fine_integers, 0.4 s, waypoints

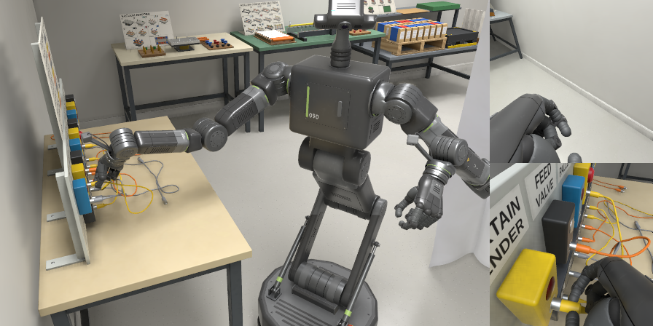R 628 -516 165, 47 -20 -86, -60 -78 -15, 1, tips 15 35 105, 20 58 108, 6 45 62, -10 43 56, -22 42 51. L 365 356 235, 29 -48 -82, -86 -50 -1, 11, tips 17 -28 107, 17 -66 108, 7 -43 74, -10 -41 66, -21 -40 59. Base. Camera 1275 562 880, -70 -52 -48, -59 81 -2
62813,-51599,16501,28186,-10190,8308,118,1462,3515,10501,1968,5787,10842,635,4479,6236,-1002,4331,5566,-2178,4157,5096,36465,35561,23457,23877,-13759,7492,1147,1736,-2798,10681,1732,-6587,10802,655,-4302,7425,-977,-4054,6623,-2093,-3959,5919,0,0,0

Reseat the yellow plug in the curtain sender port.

62708,-51488,16582,28207,-10111,8388,0,1863,4914,9803,2219,4084,9717,636,4481,6227,-1014,4361,5538,-2126,4112,5136,36611,35492,23423,23878,-13756,7478,1168,1806,-2716,10634,1715,-6568,10799,654,-4306,7439,-985,-4042,6680,-2136,-3960,5869,11,-3,1
